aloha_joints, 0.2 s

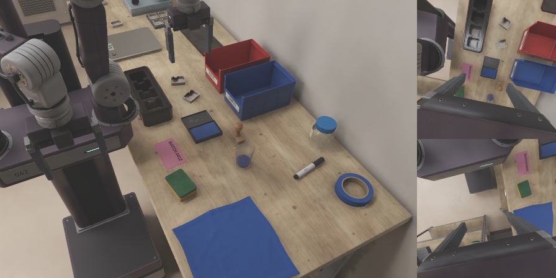R joints -40 17 77 0 87 40, 340 50 313, 0 0 -100, 0 100 0, 110. L joints 89 -6 102 0 84 -89, 65 447 325, 0 0 -100, 0 100 0, 110. Torso joints 724. Camera 872 110 893, -60 30 -74, 44 90 1
[1.550, -0.099, 1.772, 0.000, 1.469, -1.550, 1.00, -0.700, 0.290, 1.339, -0.001, 1.513, 0.701, 1.00, 0.724]

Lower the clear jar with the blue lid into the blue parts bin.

[1.549, -0.098, 1.737, 0.000, 1.503, -1.549, 1.00, -0.702, 0.292, 1.305, -0.001, 1.546, 0.702, 1.00, 0.700]
